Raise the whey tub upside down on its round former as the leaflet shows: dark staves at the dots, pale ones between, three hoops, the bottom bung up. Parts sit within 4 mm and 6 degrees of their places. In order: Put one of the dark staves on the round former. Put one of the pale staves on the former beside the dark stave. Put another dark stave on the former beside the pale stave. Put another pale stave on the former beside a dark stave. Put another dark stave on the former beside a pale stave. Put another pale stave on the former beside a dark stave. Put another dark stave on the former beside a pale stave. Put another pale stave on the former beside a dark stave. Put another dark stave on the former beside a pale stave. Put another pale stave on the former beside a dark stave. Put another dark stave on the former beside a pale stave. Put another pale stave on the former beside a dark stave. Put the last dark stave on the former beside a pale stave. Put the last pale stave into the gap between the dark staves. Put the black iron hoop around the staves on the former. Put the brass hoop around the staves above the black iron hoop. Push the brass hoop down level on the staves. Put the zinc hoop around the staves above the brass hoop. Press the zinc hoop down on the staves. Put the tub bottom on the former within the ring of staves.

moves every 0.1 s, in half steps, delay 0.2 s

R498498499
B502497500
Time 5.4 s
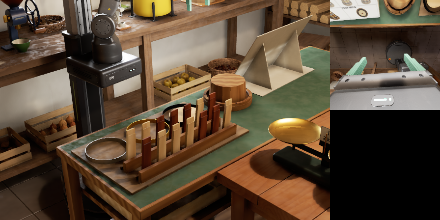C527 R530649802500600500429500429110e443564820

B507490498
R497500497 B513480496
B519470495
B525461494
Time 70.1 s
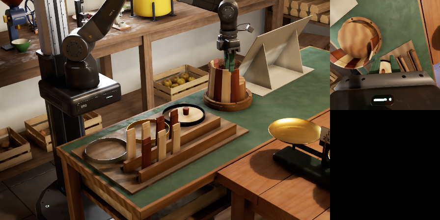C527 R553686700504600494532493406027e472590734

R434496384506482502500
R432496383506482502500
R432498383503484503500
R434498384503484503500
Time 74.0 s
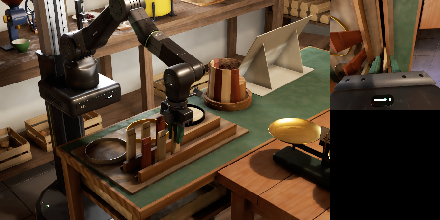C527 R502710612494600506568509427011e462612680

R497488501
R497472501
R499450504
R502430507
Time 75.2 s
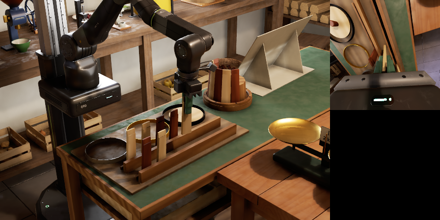C527 R516691632497600508531508405009e463598696

R556492586500588500500
R556492586501588498500
R554494586501588498500
R554492584500588500500
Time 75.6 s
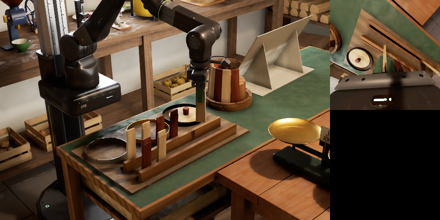C527 R528690651502600508467508406009e466594707

R554494584500588500500
R554494584500588500500
R552492585500588500500
R552492585501588498500
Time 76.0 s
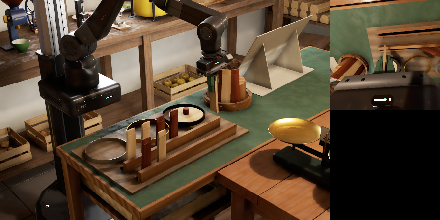C527 R540689669506600505417508445009e469591717

R553492583499588497500
R553492583498588499500
R554494586500588500500
R553494588500588500500
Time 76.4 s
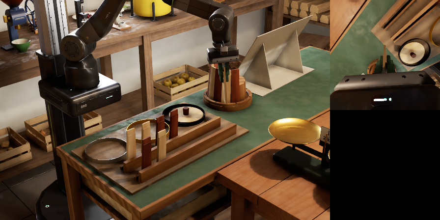C527 R552688687508600499401508507009e473592728

R553492588501580498500
R556492591501564498500
R549500582500544500500
R536514564500524500500
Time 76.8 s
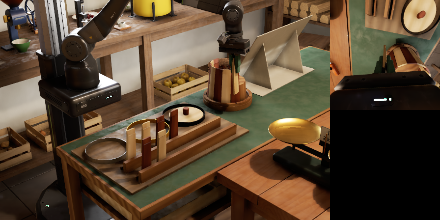C527 R565686706506600495423508563009e480596738

R519526541
R503532522501502498500
R495528509
hold
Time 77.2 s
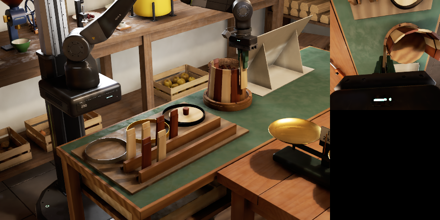C527 R572691719505600494433508574009e484601743

R497500501
hold
hold
hold
hold
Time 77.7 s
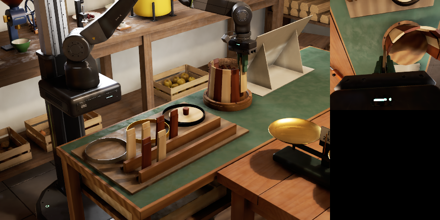C527 R571693719505600494434508574009e484601743

R496496499
R494496498
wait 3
R497516501
R497534503
R496542505
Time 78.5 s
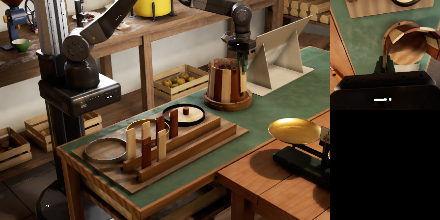C527 R571693719505600494434508574009e485601743

R496538505500500500500
R495532502
R495524502
R495514502
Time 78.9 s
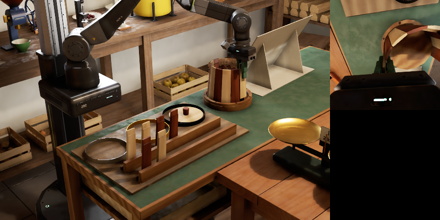C527 R571703720505600494434508574009e487604743

R497510501501500498518
hold
R496498499500500500500
hold
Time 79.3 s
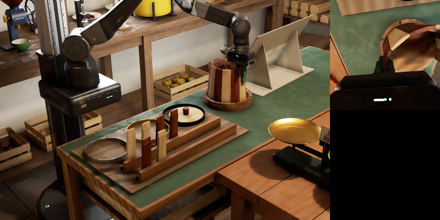C527 R571706720506600494434508574009e487605743

hold
R497498501
R497496501
R497484501
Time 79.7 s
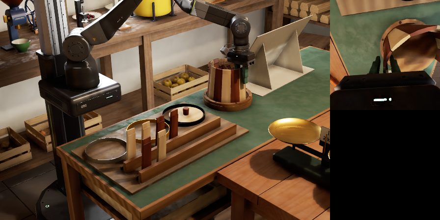C527 R571706720505600494434508574027e487605743

R495464502
R492438504
R489418500
R481418489
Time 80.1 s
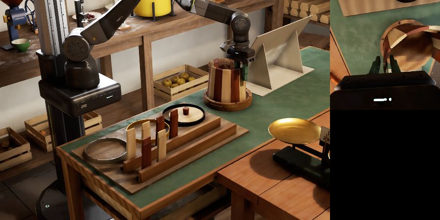C527 R570699720505600494434508574027e485602744

R470432472
R453456449
R440478427501500503500
R428494412505500504500
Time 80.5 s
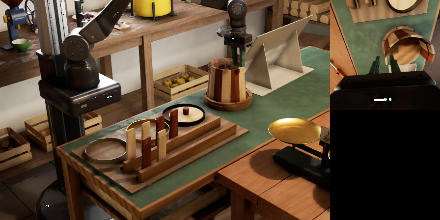C527 R564685714506600494434508574027e477593741

R422500405505500504500
R418502404504500506500
R418502404504498506500
R421504403505498504500
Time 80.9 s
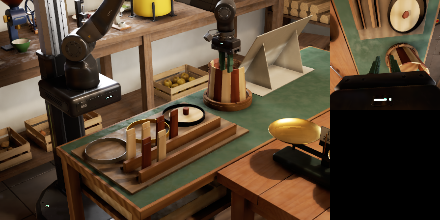C527 R548685694502600497433504574027e470588731

R421504403505500504500
R419504402504500506500
R419504402504500506500
R421504403502500505500
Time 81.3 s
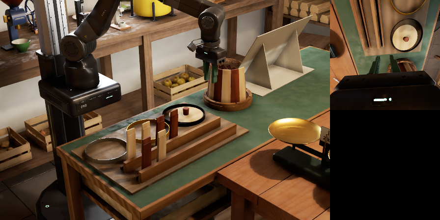C527 R531686673499600501433498574027e464586720

R420504405502500505500
R420504405505500504500
R422504405505498504500
R431504415
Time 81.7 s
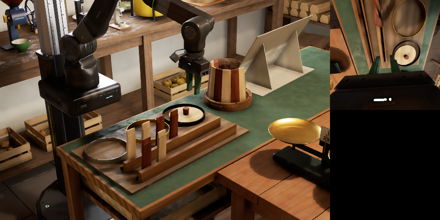C527 R515687652496600505433494574027e459587708

R442506432499500502500
R463512457
R479518477
R492512493
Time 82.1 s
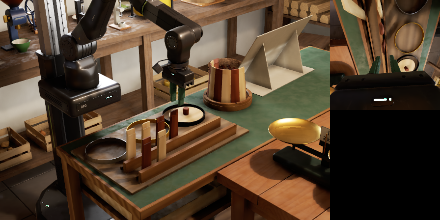C527 R503689637495600506432492573027e455589700

hold
R499498502
hold
hold
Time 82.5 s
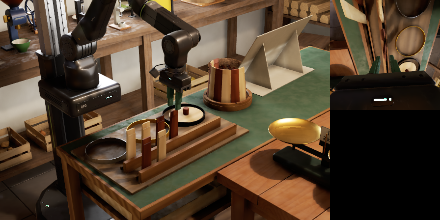C527 R502691636495600506432492573027e455590699

hold
R499500502
hold
hold
R499498502
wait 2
R497516503
R495538502
R494562504502500501500
R493574506
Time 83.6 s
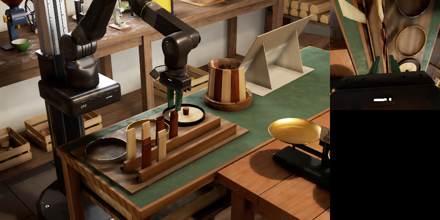C527 R502693636495600505432492573027e456590699

R493566506
R496546505498500499473
R497524503
hold
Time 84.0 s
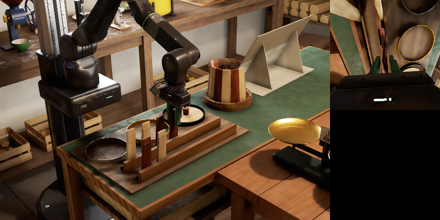C527 R501709637494600506432492573027e460596695

hold
hold
hold
R499494502
R499480502
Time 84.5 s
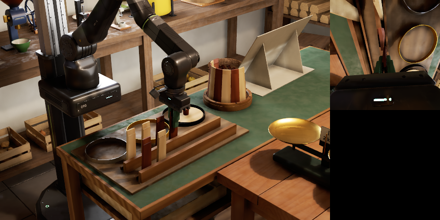C527 R501710637494600506432492573009e460596695

R497462503
R487446512
R480436525500498500500
R482438543502492501500
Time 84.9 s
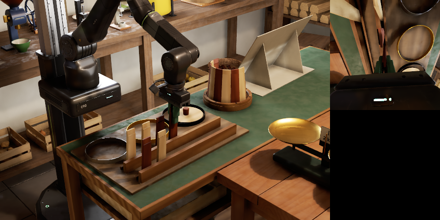C527 R500703638494600506432492573009e457593697

R493450555502482501500
R523470564500462500500
R552484568500440500500
R565494566500424500500
